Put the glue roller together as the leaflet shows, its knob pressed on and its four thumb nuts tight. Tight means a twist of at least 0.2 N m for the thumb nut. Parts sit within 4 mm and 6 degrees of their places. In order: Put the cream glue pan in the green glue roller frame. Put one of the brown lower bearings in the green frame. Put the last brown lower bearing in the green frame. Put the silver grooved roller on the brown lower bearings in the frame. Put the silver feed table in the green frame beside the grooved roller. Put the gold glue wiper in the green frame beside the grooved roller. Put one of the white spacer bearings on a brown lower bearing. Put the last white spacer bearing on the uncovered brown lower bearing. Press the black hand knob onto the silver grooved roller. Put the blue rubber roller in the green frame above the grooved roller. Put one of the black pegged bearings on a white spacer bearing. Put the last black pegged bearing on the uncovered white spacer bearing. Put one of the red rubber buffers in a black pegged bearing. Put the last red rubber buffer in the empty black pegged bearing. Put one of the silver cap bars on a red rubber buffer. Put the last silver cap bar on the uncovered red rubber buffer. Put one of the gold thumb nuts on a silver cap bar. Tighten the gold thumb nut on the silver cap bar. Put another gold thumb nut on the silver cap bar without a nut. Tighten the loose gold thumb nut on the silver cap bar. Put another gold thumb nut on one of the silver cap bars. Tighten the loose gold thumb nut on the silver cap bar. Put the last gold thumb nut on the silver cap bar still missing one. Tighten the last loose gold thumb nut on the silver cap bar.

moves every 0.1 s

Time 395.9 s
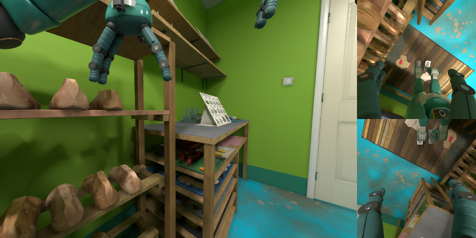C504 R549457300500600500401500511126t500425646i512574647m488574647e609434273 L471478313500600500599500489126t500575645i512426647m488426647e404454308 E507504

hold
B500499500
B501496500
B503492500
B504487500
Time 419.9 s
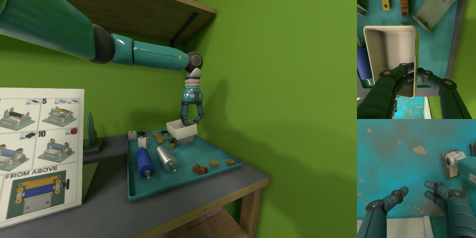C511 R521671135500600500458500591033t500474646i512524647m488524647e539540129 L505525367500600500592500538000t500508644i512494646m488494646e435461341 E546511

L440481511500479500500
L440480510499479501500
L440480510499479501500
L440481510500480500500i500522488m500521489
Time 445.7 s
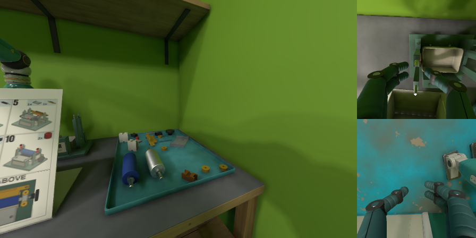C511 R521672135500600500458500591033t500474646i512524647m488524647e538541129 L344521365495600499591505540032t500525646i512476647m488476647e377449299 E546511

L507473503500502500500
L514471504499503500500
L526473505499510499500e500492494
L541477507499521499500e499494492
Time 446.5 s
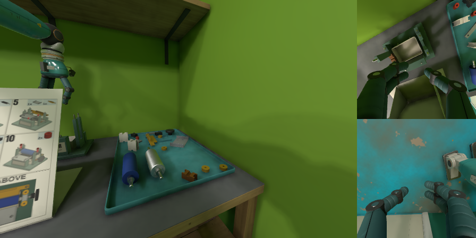C511 R522672135500600500458500591033t500474646i512524647m488524647e539541129 L379500371496600499599504488032t500525646i512476647m488476647e378442296 E546511

L564487507499522499500
L563492501499522498500
L562497496499523498500e505504511
L561501493499525499500
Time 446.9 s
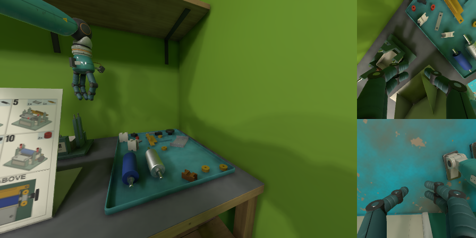C511 R521672135500600500458500591033t500474646i512524647m488524647e538541129 L406497371496600499589503455032t500525646i512476647m488476647e381441301 E546511

L560505489499529499500
L559510484499534498500
L558514481499536498500
L557518479499533498500
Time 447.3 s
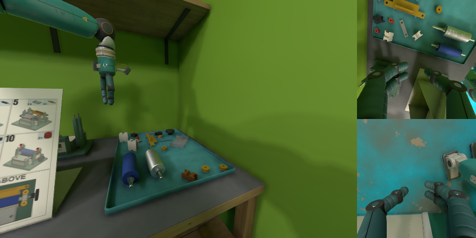C511 R521672135500600500458500591033t500474646i512524647m488524647e539541129 L429501365497600500561501421032t500525646i512476647m488476647e385442307 E546511

L557520477499529499500
L557520474499527499500
L556521472499527499500
L556522472499526499500
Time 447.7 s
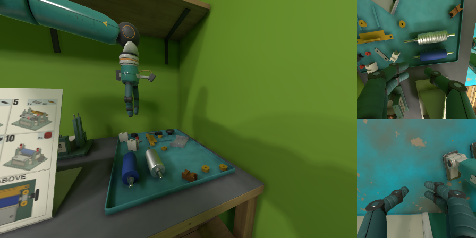C511 R521672135500600500458500591033t500474646i512524647m488524647e539541129 L457511353498600500518500402032t500525646i512476647m488476647e392443316 E546511

L557522473499526498500
L557521474500526498500
L556520473500526499500e541509529
L554519471500526499500e545508527
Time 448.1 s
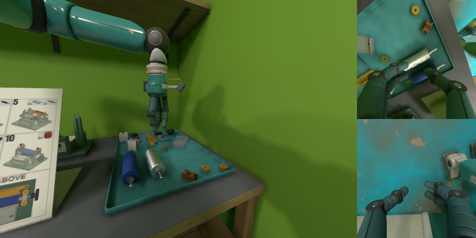C511 R521672134500600500458500591033t500474646i512524647m488524647e539541129 L482520341499600500478500402032t500525646i512476647m488476647e407448329 E546511

L549518473500527499500
L542518478500528499500
L535522483500523499500
L528530487500511499500
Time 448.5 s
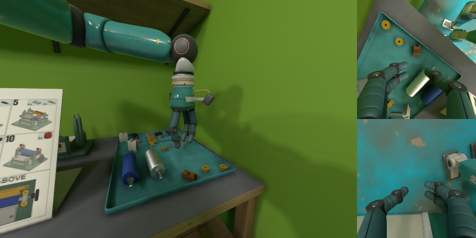C511 R521672134500600500458500591033t500474646i512524647m488524647e538541129 L499529332499600500445500416032t500525646i512476647m488476647e426453338 E546511

L519533492
L510529496
L503518499e506505502
L500508500
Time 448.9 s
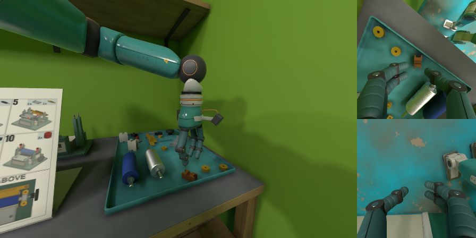C511 R521672134500600500458500591033t500474646i512524647m488524647e539540129 L503540330500600500445500417032t500525646i512476647m488476647e433458340 E546511

hold
hold
L499500500
hold
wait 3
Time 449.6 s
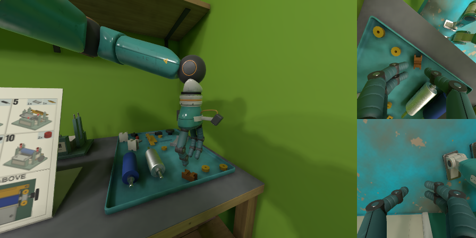C511 R521672135500600500458500591033t500474646i512524647m488524647e539540129 L503540330500600500445500416032t500525646i512476647m488476647e433458340 E546511

L499510499
L499520498500501500500
L499525499
L500525500
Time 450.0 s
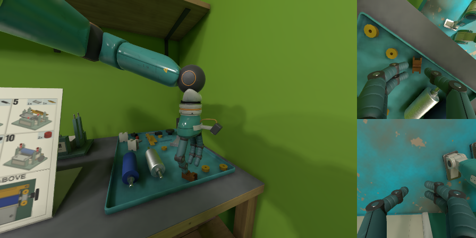C511 R521672134500600500458500591033t500474646i512524647m488524647e539540129 L503545330500600500444500417032t500525646i512476647m488476647e434461341 E546511

L500520500
L500513499
L500506499
L500502500
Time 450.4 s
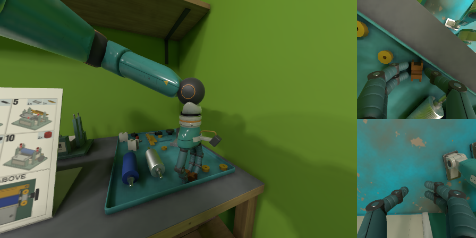C511 R521672135500600500458500591033t500474646i512524647m488524647e539540129 L503553330500600500444500417032t500525646i512476647m488476647e435465341 E546511

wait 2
Lt500496500i500504500m500504500
Lt500495500i500505500m500505500
Lt500495500i500505500m500505500
Lt500495500i500505500m500505500
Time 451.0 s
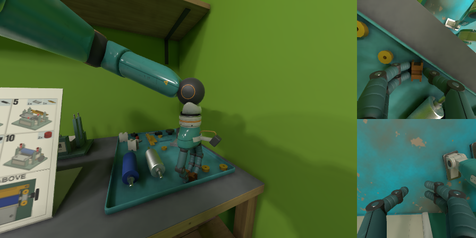C511 R521672135500600500458500591033t500474646i512524647m488524647e539540129 L503553330500600500444500417024t500521645i512480647m488480647e435465341 E546511

Lt500495500i500505500m500505500
Lt500495500i500505500m500505500
L500500501t500499500i500501500m500501500
L500491501t500488495i500509496m500509496
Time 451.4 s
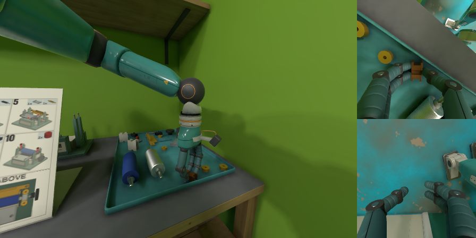C511 R521672134500600500458500591033t500474646i512524647m488524647e539540129 L503553330500600500444500417019t500519646i512483647m488483647e435464341 E546511

L500480501500498500500t500477489i500517493m500517493
L498471501500497500500t500470483i500523489m500523489
L493468503500497500500
L484470506499493500500i500523489m500524489
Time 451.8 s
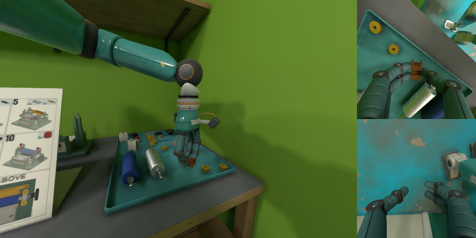C511 R521672135500600500458500591033t500474646i512524647m488524647e539540129 L501540331500600500448500414015t500516644i512484646m488484646e431459340 E546511

L475475510499486500500t500472485
L465479516500476501500
L457482521500468501500
L451484524500466500500
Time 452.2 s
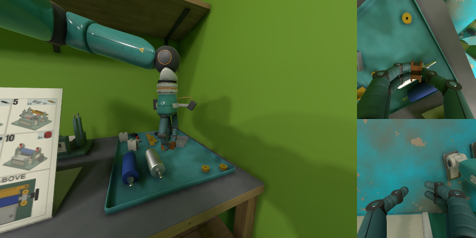C511 R521672134500600500458500591033t500474646i512524647m488524647e539540129 L487532337500600500478500402015t500516645i512484646m488484646e415453334 E546511

L448485526500466500500
L446485525500466501500
L444485524500466501500
L445483525500467500500
